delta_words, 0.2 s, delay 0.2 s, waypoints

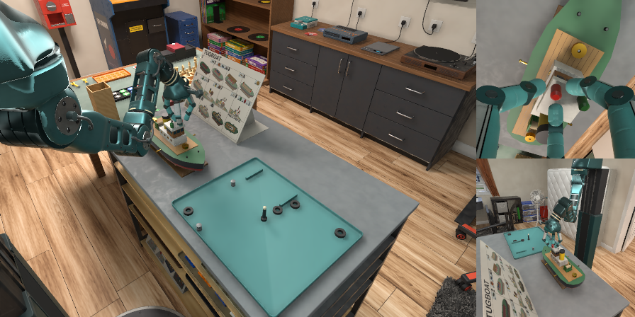R -211 571 942, 0 100 0, -81 0 -58, 28, tips 0 -22 152, 19 11 152, -19 11 152. Base. Camera 1586, 0 63 78, 100 0 0

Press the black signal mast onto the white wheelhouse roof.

R right 28 up 29 near 31 cw 6 close 9t500505499i497498500m505497498 B500500500
